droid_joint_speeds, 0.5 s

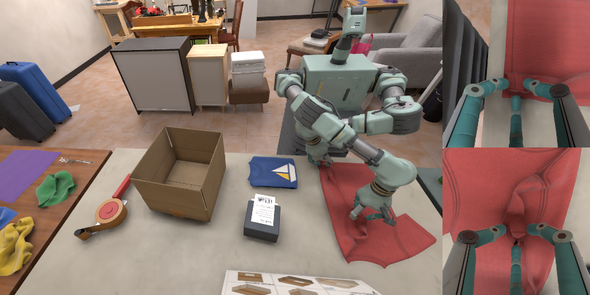R joints 103 -2 -119 64 -90 83 -27, 575 34 845, 3 0 -100, -47 -88 -1, 41, tips 0 -28 147, 25 14 146, -25 14 146. L joints 100 -14 -108 100 -114 120 102, 323 -34 834, 0 50 -86, 85 46 27, 28, tips 0 22 147, 19 -11 146, -19 -11 146. Torso joints 266. Base. Camera 965 -385 1561, -69 -13 -71, -12 99 -7

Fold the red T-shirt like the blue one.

[-0.03, 0.00, -0.01, 0.00, -0.01, -0.03, 0.02, 0.71, 0.000, 0.000, 0.000, 0.000, 0.000, 0.000, 0.000, 0.000, 0.000, 0.00, 0.04, 0.00, 0.05, -0.01, -0.01, 0.02, 0.80, 0.000, 0.000, 0.000, 0.000, 0.000, 0.000, 0.000, 0.000, 0.000, 0.000, 0.000, 0.000, 0.000]
